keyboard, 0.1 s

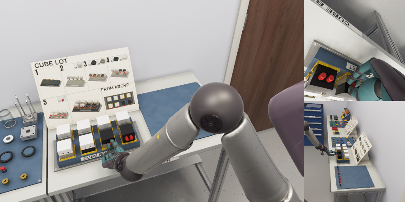R -165 723 591, -38 1 92, -26 96 -11, 2, tips 14 38 124, 24 54 125, 6 57 125, -10 43 56, -22 42 51. Base. Camera 1602, -1 65 76, 100 2 0

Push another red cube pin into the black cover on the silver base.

> z2 thumb 0 -3 1 index 0 2 0 middle 0 3 1
